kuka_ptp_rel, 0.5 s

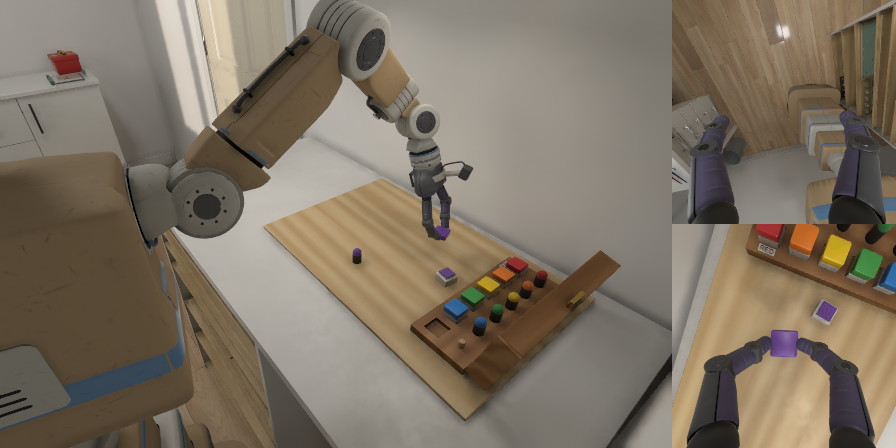R joints -11 131 -55 88 -41 32 -36, 84 -739 81, -29 -18 -94, -54 84 1, 26, tips 0 -21 145, 0 21 146. L joints 143 10 -146 69 -74 62 -138, 454 279 249, 0 0 -100, 0 -100 0, 126, tips 0 75 146, 0 -74 147. Torso joints 466. Base. Camera -452 -269 577, 75 -32 -58, -40 -92 -1

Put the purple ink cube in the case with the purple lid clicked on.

R: PTP_REL {A1 6.25, A2 -2.99, A3 -4.59, A4 -0.32, A5 -6.51, A6 4.37, A7 15.76}
R: GRIP(11.3)
R: SET_thumb({thumb_x 0.0, thumb_y -7.6, thumb_z 3.7})
R: SET_index({index_x 0.0, index_y 9.9, index_z 4.8})
L: PTP_REL {A1 -0.08, A2 -0.09, A3 -0.10, A4 -0.14, A5 0.04, A6 0.09, A7 -0.05}
